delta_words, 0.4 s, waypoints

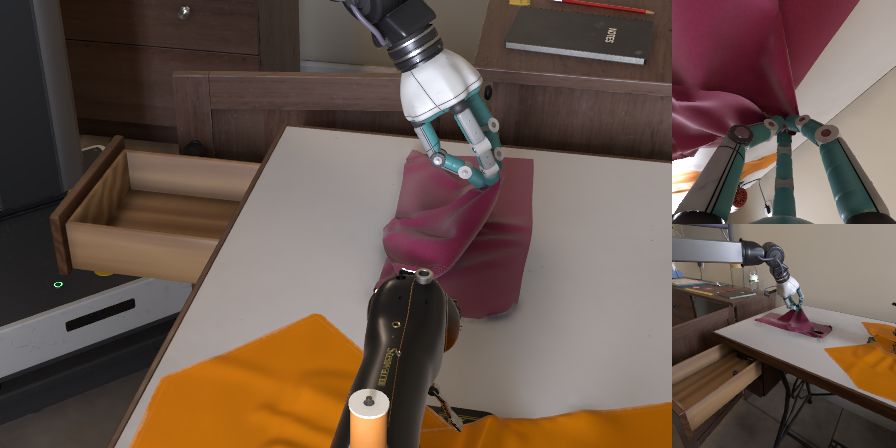R 169 620 1067, 50 82 -26, 83 -54 -13, 1, tips 0 -8 148, 8 5 148, -7 5 148. Camera 1458, 0 54 84, 100 0 0

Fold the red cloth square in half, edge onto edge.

R right 19 down 20 near 2 tipnear 1 cw 2 tipleft 12 close 1t500510495i488493493m512493493
